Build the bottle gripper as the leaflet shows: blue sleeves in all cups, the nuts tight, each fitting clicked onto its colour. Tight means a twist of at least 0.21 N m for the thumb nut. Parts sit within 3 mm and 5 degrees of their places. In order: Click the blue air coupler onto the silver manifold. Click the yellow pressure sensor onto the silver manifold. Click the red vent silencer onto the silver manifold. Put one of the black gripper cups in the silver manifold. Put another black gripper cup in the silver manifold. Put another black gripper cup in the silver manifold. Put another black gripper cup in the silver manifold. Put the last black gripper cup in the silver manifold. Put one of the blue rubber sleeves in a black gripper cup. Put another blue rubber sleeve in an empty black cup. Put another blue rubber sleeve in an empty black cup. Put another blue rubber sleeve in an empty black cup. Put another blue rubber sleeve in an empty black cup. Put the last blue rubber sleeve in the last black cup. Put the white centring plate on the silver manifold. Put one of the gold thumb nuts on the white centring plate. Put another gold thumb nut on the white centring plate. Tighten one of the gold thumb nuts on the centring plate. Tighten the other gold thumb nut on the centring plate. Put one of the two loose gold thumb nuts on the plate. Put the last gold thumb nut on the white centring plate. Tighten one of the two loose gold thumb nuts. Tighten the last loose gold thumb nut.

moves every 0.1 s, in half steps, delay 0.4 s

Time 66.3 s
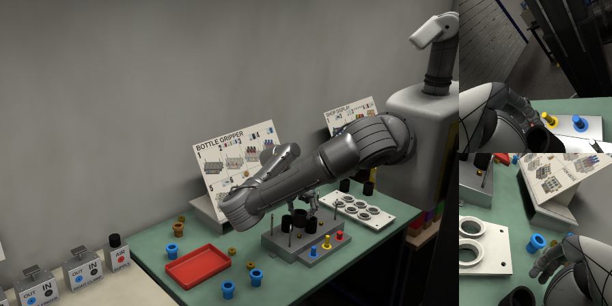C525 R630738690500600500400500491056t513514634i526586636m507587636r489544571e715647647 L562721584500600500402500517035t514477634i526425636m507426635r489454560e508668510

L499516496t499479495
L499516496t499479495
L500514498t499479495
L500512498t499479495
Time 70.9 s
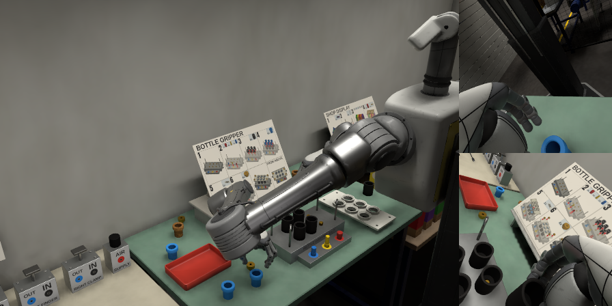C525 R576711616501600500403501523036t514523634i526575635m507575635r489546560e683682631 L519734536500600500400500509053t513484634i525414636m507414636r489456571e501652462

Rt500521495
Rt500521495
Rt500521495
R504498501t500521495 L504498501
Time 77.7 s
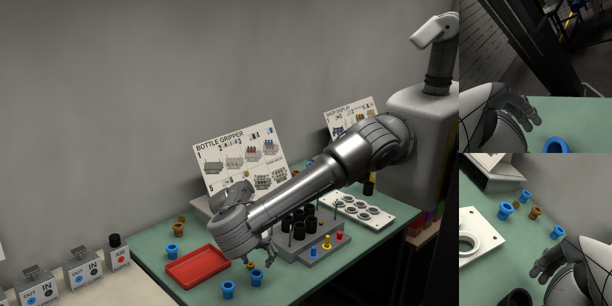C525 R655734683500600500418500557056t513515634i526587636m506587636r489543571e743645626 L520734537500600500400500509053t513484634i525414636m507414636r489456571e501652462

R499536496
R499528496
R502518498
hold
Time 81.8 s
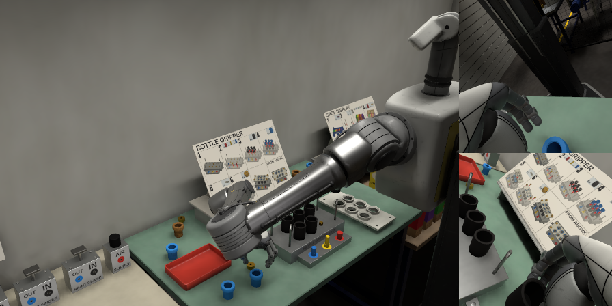C525 R602714635500600500403500526036t514523634i526575636m507575636r489546560e715667634 L520734537500600500400500509053t513484634i525414636m507414636r489456571e501652462

R460504411498488502500t501520495
R470508424498486500500t501520495
R479510442500488500500t501520495
R491508469500492500500t501520495
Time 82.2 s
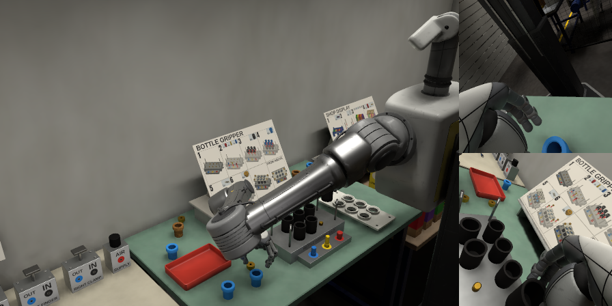C525 R590714616500600500401500517036t514523634i526575636m507575636r489546560e700678631 L519734537500600500400500509053t513484634i525414636m507414636r489456571e501652462

Rt501520495
Rt501520495
Rt501520495
Rt501520495
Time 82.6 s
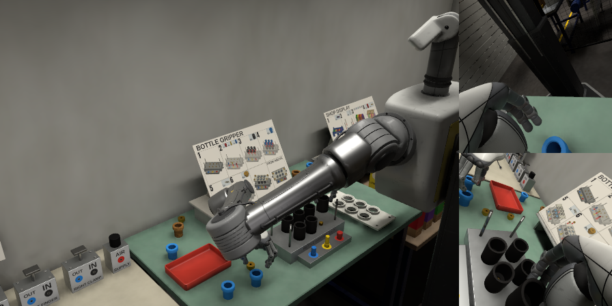C525 R585716603500600500400500509036t514523634i526575636m507575636r489546560e692684627 L519734537500600500400500509053t513484634i525414636m507414636r489456571e501652462

Rt501520495
Rt501520495
R504500501t501520495
Rt501520495
Rt501520495
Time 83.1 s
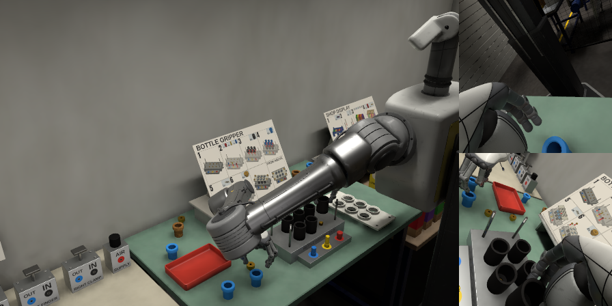C525 R585716603500600500400500508036t514523634i526575636m507575636r489546560e692684628 L519734537500600500400500509053t513484634i525414636m507414636r489456571e501652462

Rt501520495
Rt501520495
R502508500t501520495 L502506498
R504526499t501520495 L501522496
R504540499t501520495 L501536494
R504544499t501520495 L501538494
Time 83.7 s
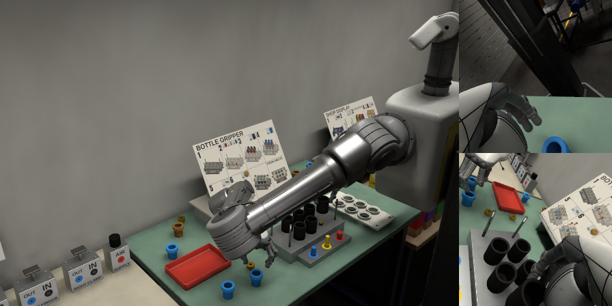C525 R585716603500600500400500508036t514523634i526575636m507575636r489546560e693684628 L520734537500600500400500509053t513484634i525414636m507414636r489456571e501652462

R502538500t501520495 L502532498
R502528500t501520495 L504524499
R504520499t501520495 L502512500
R504516499t501520495 L502504500
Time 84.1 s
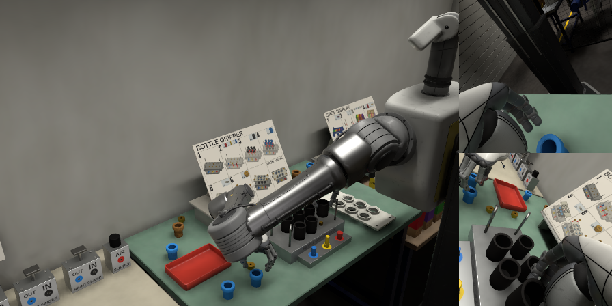C525 R586722603500600500400500508036t514523634i526575636m507575636r489546560e695685625 L519739536500600500400500509053t513484634i525414636m507414636r489456571e502656463

R502514498t501520495
R502512498t501520495
R502512500t501520495
R502510500t501520495e500498500
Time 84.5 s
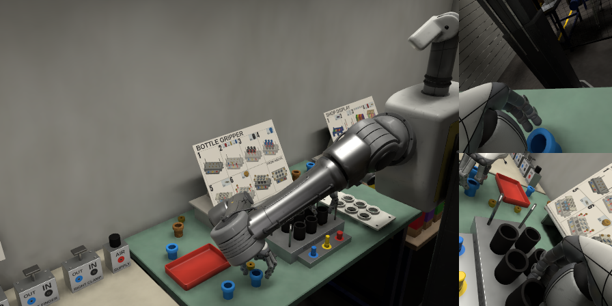C525 R586729603500600500400500508036t514523634i526575636m507575636r489546560e696687623 L519744536500600500400500509053t513484634i525414636m507414636r489456571e503658464

Rt501520495e498498502
R504504499t502520495
Rt502520495
Rt502520495
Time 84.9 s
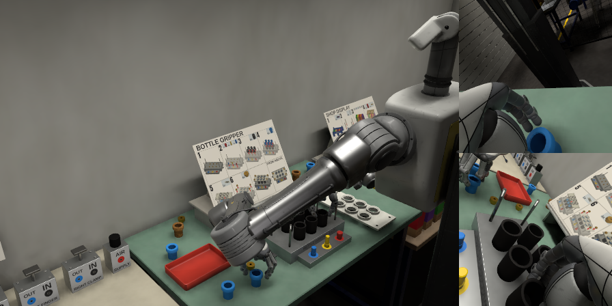C525 R585732603500600500400500508036t514523634i526575636m507575635r489546560e696687622 L519744536500600500400500509053t513484634i525414636m507414636r489456571e503658464

Rt502520496
R504502499500502500500t501510499i499495499m500495499 Lt501496500i500504500m500504500
R502500500t500501500i500500501m500500501 Lt501495500i500505500m500506500
R502500500500504500500t500499500i500501500m500501500 Lt501495500i500505500
R504500499 Lt501495500i500506500m500506500
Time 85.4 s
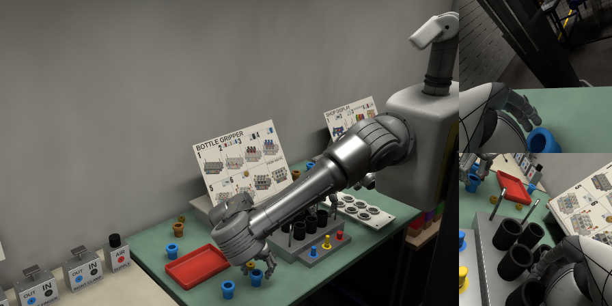C525 R586732603500600500400500508036t514523634i526575636m507574635r489546560e696687622 L519744536500600500400500509053t513484634i525414636m507414636r489456571e503658464

R504500499500502500500t500500499i500501499m500501499 Lt501496500i500506500m500506500
R502498500500504500500t500499500i500501500m500501500 Lt501496500i500506500m500506500
R502488498t499496500i500505500m500505500r500500501 Lt500499500i500501500m500501500
R502468498t499492500i500509500m500510500r500498505 Lt500494499i500502499m500502499r500500499
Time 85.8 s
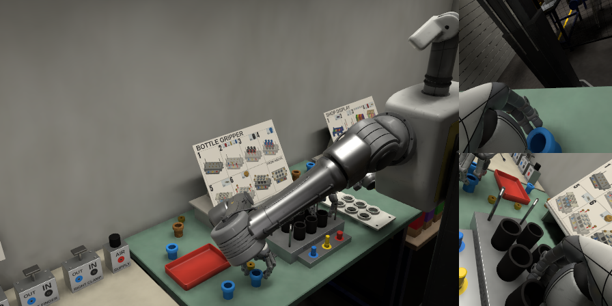C525 R586732603500600500401500511039t514521634i526576636m507576636r489546560e696688621 L519744536500600500400500509042t514479634i525420636m506421636r489456571e503658464

R503446508t499494500m500508500r500499506 Lt500493499r500500497
R505430519t500498500r500499506 Lt501492499i500504499m500504499
R504430542t500501500r500499506 L502490500t500494499r500500497
R506440568500498498500t500502500r500499505e502442566 L502476500t500495499m500504499r500500497
